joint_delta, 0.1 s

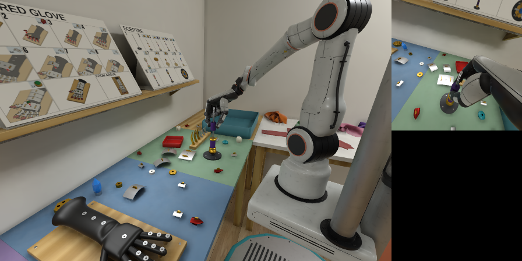R joints 36 -5 126 34 62 -80, 489 -93 961, -4 37 -93, 100 9 -1, 11, tips 22 44 176, 22 88 177, 9 64 88, -15 61 80, -31 59 73. Torso joints 430. Base. Camera 39 668 1281, 55 -75 -37, -81 -59 0

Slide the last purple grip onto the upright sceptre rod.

R500521524542463465489t502516495i502485495m500500500r500500500l501500500
